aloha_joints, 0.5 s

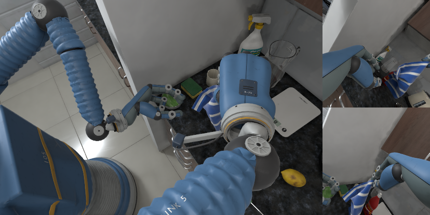R joints 158 24 6 90 -129 36 88, 783 -243 372, 36 35 -86, 61 61 50, 0, tips 25 64 198, 42 80 200, 11 82 200, -18 69 90. L joints 115 1 60 118 31 95 29, 685 -123 168, 76 -59 -27, -61 -79 0, 38, tips 27 -43 198, 42 -107 200, 11 -107 200, -18 -64 107. Torso joints 134. Camera 488 -458 865, 17 46 -87, 85 -52 -10
[2.007, 0.022, 1.046, 2.056, 0.542, 1.664, 0.509, 0.25, 0.027, -0.043, 0.198, 0.042, -0.107, 0.200, 0.011, -0.107, 0.200, -0.018, -0.064, 0.107, 2.754, 0.425, 0.111, 1.567, -2.249, 0.630, 1.530, 0.00, 0.025, 0.064, 0.198, 0.042, 0.080, 0.200, 0.011, 0.082, 0.200, -0.018, 0.069, 0.090, 0.134]

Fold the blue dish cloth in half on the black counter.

[2.007, 0.022, 1.046, 2.056, 0.542, 1.664, 0.509, 0.25, 0.027, -0.043, 0.198, 0.042, -0.106, 0.200, 0.011, -0.107, 0.200, -0.018, -0.065, 0.106, 2.754, 0.425, 0.111, 1.567, -2.249, 0.630, 1.530, 0.00, 0.030, 0.099, 0.184, 0.037, 0.064, 0.193, 0.009, 0.065, 0.191, -0.018, 0.069, 0.090, 0.134]
